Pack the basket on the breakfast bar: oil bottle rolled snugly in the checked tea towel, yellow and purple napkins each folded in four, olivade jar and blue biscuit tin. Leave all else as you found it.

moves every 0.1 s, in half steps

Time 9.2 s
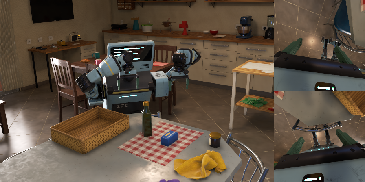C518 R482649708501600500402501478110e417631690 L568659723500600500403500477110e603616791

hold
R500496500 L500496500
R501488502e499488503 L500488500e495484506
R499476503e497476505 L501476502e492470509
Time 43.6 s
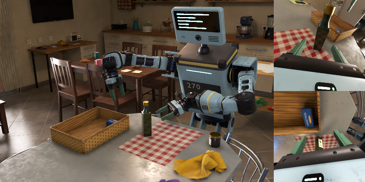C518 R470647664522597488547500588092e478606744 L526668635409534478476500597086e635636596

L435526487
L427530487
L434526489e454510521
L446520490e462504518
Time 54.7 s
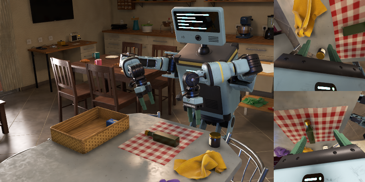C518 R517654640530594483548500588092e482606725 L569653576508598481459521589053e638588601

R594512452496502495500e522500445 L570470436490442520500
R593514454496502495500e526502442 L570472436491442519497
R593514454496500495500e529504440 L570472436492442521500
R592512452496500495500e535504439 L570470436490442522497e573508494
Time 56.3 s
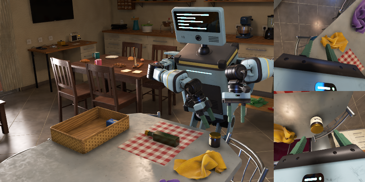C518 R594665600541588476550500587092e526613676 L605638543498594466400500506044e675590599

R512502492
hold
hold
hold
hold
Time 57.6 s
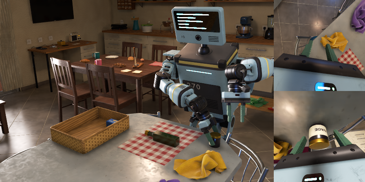C518 R599687595542588476550500587092e536626672 L605638543498594466400500506044e675590599

hold
R500498500500500500460
R500500500500500500460
R500500500500500500460
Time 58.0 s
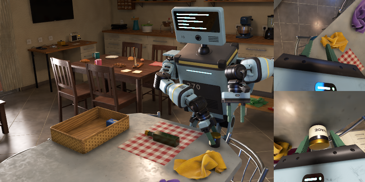C518 R599687595542588476550500587061e535627672 L605638543498594466400500506044e675590599

R500500500500500500460
R500500500500500500460
R500500500500500500490
R500500500500500500490
R500500500500500500490
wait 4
R493454504
R486408509
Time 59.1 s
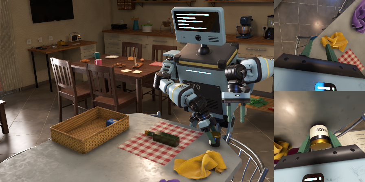C518 R599684595542588476550500587057e534625673 L605638543498594466400500506044e675590599

R480386510e470432512
R474392517e469436514
R453406523500502500500e450446526
R432426530e436456535
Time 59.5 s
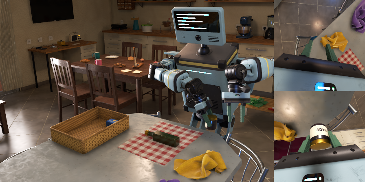C518 R592661599541588475550501586057e526611676 L605638543498594466400500506044e675590599

R413454538501502497500e422474545
R402476543502502499500e419488550
R396492543500502500500e417500557
R396498543500502500500e424500559
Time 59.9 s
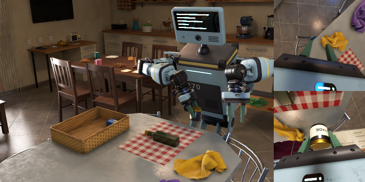C518 R572654608541587474552501586057e509607687 L605638543498594466400500506044e675590599

R394502544502504499500
R397498545
R397500545502502499500
R396498543500502500500
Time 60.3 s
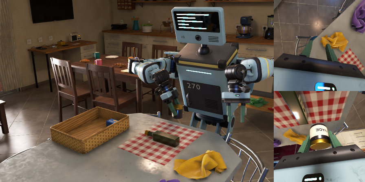C518 R550654618541587474554500584057e494609701 L605638543498594466400500506044e675590599

R396500543500502500500e454504567
R399500544500502500500e460502565
R399498544500504500500e463506564
R399500544e468510565
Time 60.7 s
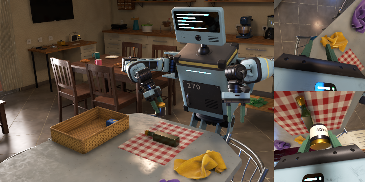C518 R527654627540587473556500583057e485611717 L605638543498594466400500506044e675590599

R398498543502502499500e475506560
R398498543502502499500
R396500543501504502500
R396498543
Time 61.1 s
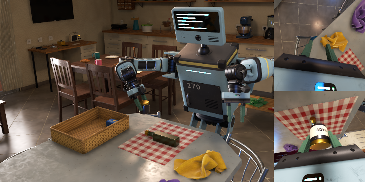C518 R505654637540587472557500582057e480613729 L605638543498594466400500506044e675590599

R398498543500502500500
R398500543502504499500
R398500543e494500529
R398498543500502500500e496496522
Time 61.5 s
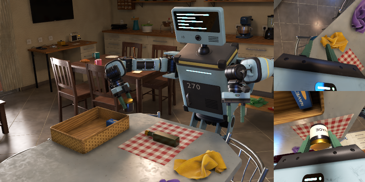C518 R482654646540587472559500581057e478614737 L605638543498594466400500506044e675590599

R398496543500504500500
R399498544
R397500545501502502500
R398504543501502502500
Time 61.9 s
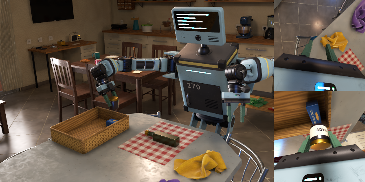C518 R460654656539587470560500580057e478615738 L605638543498594466400500506044e675590599

R409520537
R426538532500502500500
R455542518
R485532505501502502500
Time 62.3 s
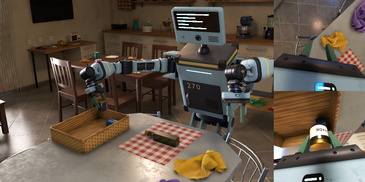C518 R444660663539587470561500579057e479618732 L605638543498594466400500506044e675590599

R500516500
hold
hold
hold
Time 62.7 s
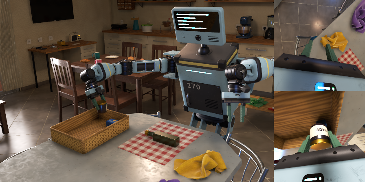C518 R444662663538587470562501579057e478619733 L605638543498594466400500506044e675590599

R496540495e502512487
R495580491e504530478
R498596492
R499588496500500500500
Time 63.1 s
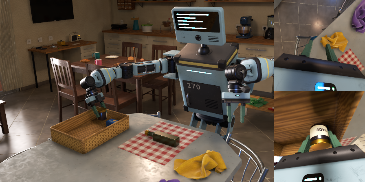C518 R443676661538587470562500579057e479625730 L605638543498594466400500506044e675590599

R498562501
R501538502500500500517
R501516502
hold
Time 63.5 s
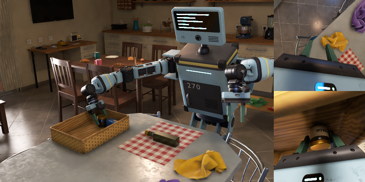C518 R443686662538587470562500579074e480630728 L605638543498594466400500506044e675590599

R500502500
hold
hold
hold
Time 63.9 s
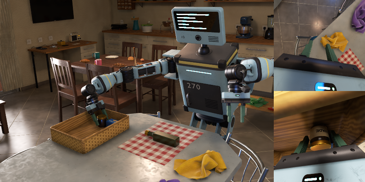C518 R443686662538587470562500579074e480630728 L605638543498594466400500506044e675590599

R500452500 L458520505496508501500
R499406498 L416540512492518502500
R497386497501498502500 L400550515490522503500
R502396493501494504496e501444497 L402550514490522503500e439512488
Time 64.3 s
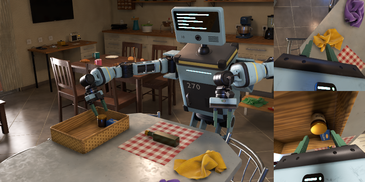C518 R443667661538588470561501579074e479623729 L588647546492592462402499518044e666592597

R515410474498482515500e504444492 L402548514491522505500e435512493
R528430456496466528492 L402548514491522505500e433516494
R535460439495456537500 L401548512489522506500e430518497
R538492434495450544496 L399550513489522504500
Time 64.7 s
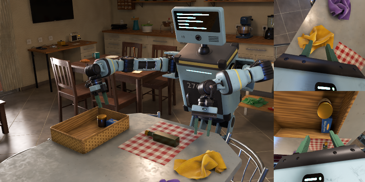C518 R449655651524594476537514592062e481612727 L567657549483589458406498534044e651595596

R537508432495448544500 L400550515490522503500
R537502430493448544496 L400546515491522505500
R539506429493450544500 L402548514491522505500
R538504427493450544496 L402548514489522504500e426536517
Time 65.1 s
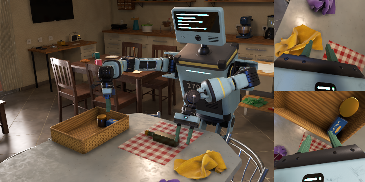C518 R457657636500597476493524597054e483611722 L545668553473586456413499550044e635603597

R538504427495448544500 L402548514489522504500e421538523
R538506427495448544495 L406544513491522505500e426544525
R540514420495450544500 L432534509493516504500
R539524417494452542500 L464518505494508502500
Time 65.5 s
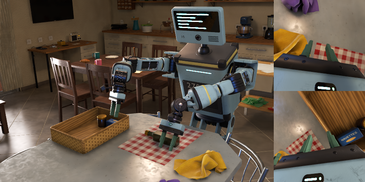C518 R465659619478592469450517585049e487609714 L528677556465582455421500561044e620612602

R538542415495456537500 L485506500
R534556416495464531495e533524444
R531566417494468529500
R526564423495472525500
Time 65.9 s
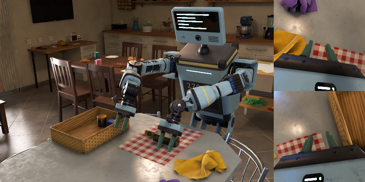C518 R473671601467585458426504567044e494615701 L527677556465582455421500561044e618613603

R519548446497480518500
R510526472499490509500
R503510489499496503500
hold
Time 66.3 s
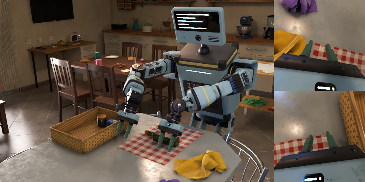C518 R475676595465582455421500561044e498620695 L527677556465582455421500561044e618613603

hold
hold
R497530505 L497536503
R496558508 L494570506
R496570508 L494580508
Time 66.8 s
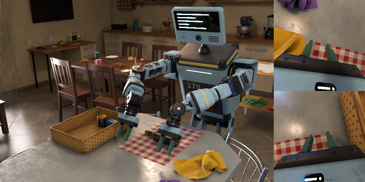C518 R474683595465582455421500561044e498623696 L526685557465582455421500562044e616618603

R495554504e503522497 L495560504e487530506
R499542503 L499544503e490522507
R503528501 L501530502e493516504
R501516502 L500514500
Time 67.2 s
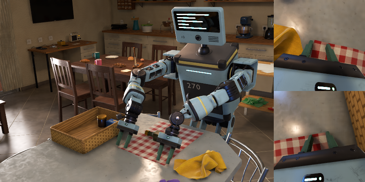C518 R474691596465582455421500562044e499627695 L525694557465582454421500561044e614623604

R501512502
hold
hold
R503508497 L497508503
R508504493503500501490 L492504507501502497489
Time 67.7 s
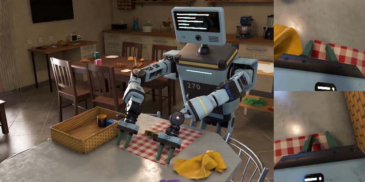C518 R474691596465582454421501562044e499628695 L525694557464581454421500561044e614623604

R512504492 L488504508
R508504493502500499490 L490504507501500497490
R510504493502500499490 L490504509500500500490
R510504493502500499490 L490504507500500500490
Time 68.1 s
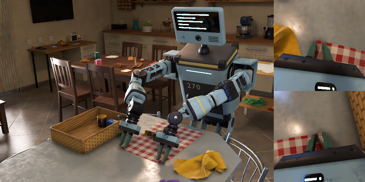C518 R476691594465582454421500562023e501628693 L523694559464582455421500562022e612623606

R510504491500500500490 L492504507501500497490
R508502493500500500496 L492506507
L494506506500500500497
hold
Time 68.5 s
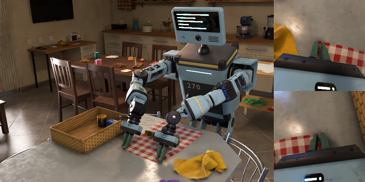C518 R478691593465582454421500562012e502628692 L521694560464582455421500562011e611624607

hold
R499504498500500500494 L499506503502500499494
R499504498500500500494 L499506503501500497494
R500500500502500499495 L500502500499500498495
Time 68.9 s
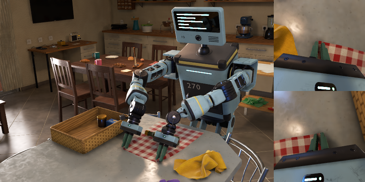C518 R478691593465582454421500562010e502628692 L521694560465582455421500562010e611624607

R500488500502500499495 L500490500500500500495
R499476498500500500495 L500478500502500499495
R499478498 L500480500
L501494502
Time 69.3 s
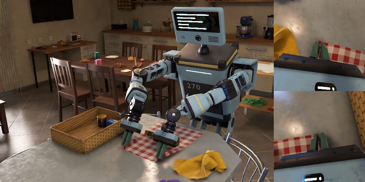C518 R478688592465582455421500561010e501626692 L521691560465582455421500562010e611622606

hold
hold
hold
hold
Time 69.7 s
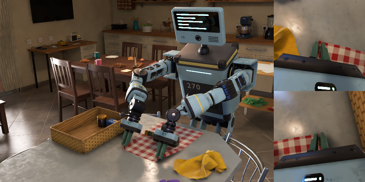C518 R478688592465582455421500562010e501626692 L521691561465582455421500561010e611622606

R514464519 L514466519
R529428539e462440539 L528432537e545426475
R537410551e462428547 L540414548e552412477
R543422556 L543424556
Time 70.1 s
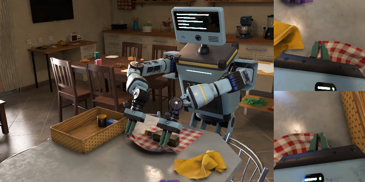C518 R485673601464581454421500562010e495616699 L527677569464582455421500562010e619610603

R545428557 L545432557
R549438562 L548442560
R553448569e479454546 L552452565e549444495
R559460574e483458545 L556462572e545448496
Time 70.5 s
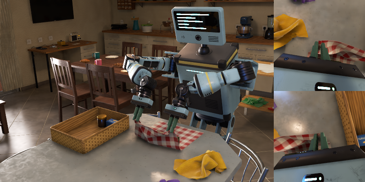C518 R496661615465582454421500561010e489606710 L538665582464582455421500562010e630597601

R563480579e483474541 L560482578e543464497
R563500581e484486536 L561502579e536476495
R563518579e486496529 L559520576e528486495
R559536576e490506520 L556534571e518498497
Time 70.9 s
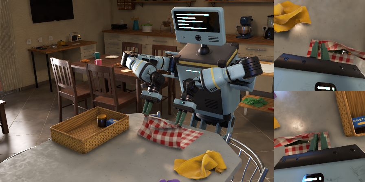C518 R509662632464582454421500561010e486602718 L551666598464582455421500561010e638591600

R550558564e490522509 L548554558e504514492
R539576551e493536498 L535570546e491530492
R524588528e496546489 L520582525e480544490
R509586510e500546485 L507582510e476550491
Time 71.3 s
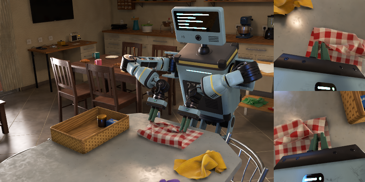C518 R516679641464582455421500562010e484609718 L557681606465582455421500561010e637597598

R499578498e500544485 L500576500e479548494
R496560495499500498520e503536489 L497560497500500500520
R497534497 L499536498
hold
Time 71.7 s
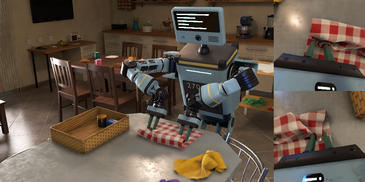C518 R515689640465582455421500562030e485616716 L557692606465582455421500561030e633605597

hold
hold
hold
hold
R500500500
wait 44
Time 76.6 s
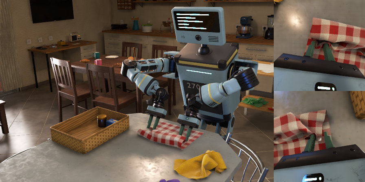C518 R515689640465582455421500562030e485616716 L557692606465582455421500561030e633605597

R510464520 L520464517
R523430533503496501513 L540428527502500499506
R534426508512478498500 L550414505507494496500e558436503
R539442471523460495519 L552422471512486492507
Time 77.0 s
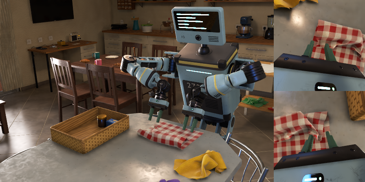C518 R521677642471585456415498553049e484610718 L565678608468584457419499559042e641596597

R538456440529452491500 L545432442518480490500
R536468428531448490513e531472452 L541438424520478490508
R534474427529446493500e538482442 L538440421522478489500
R531474432529446493508 L539440425520478490507
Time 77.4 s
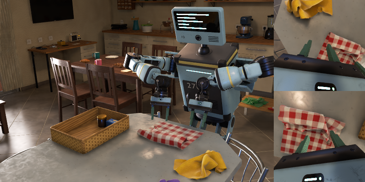C518 R528669627491595469401495515075e491603709 L574664592481592466411498545057e656590597

R527482439528444495500 L539440425520478490500
R519492448525442499503 L538444427520478490500
R513500456520442502500 L526458448515484493500
R507506462516440503500 L514478472507492496500
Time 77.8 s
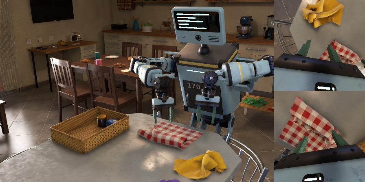C518 R533668616502599485404497472080e500606696 L581654579491597476405499532058e663589598

R505510469516440505500 L505492490501496497500
R502512472514440506500 L501496496499498498505
R500512473513440507500e544512461 L499500498500500500500
R497514476511442507504e544510461 L500500500500500500497
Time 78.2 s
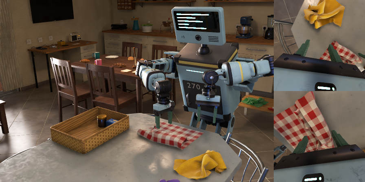C518 R533670610502600497426499432081e509611687 L581653578492597476405500531063e663589598

R499510484508458506500 Le499494503
R500506492505476503497
R497502497501490502500
hold
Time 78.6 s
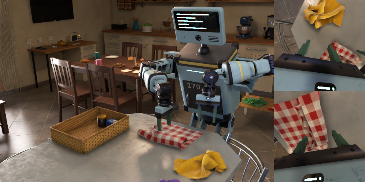C518 R532672608500600500438500421081e514612683 L581653578492597476405500531060e662588598

hold
hold
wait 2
R503534503500500500504
R506566505
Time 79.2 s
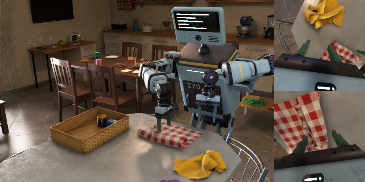C518 R533674608500600499438499421081e513613683 L581653578492597476405500531060e662588598

R504576505 L500502500
R501562502500500500460
R501538502500500500460
R500512500500500500460
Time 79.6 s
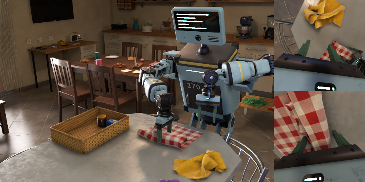C518 R533687609500600500438500421085e513621683 L581653578492597476405500531060e662588598

hold
hold
R500500500500500500460
R500500500500500500460
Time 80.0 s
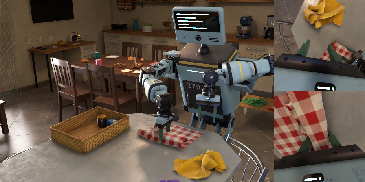C518 R533687609500600500438500421051e513621683 L581653578492597476405500531060e662588598

R500500500500500500490
R500500500497500503490
R499496496483500514490e483474514
R496490495466500525490
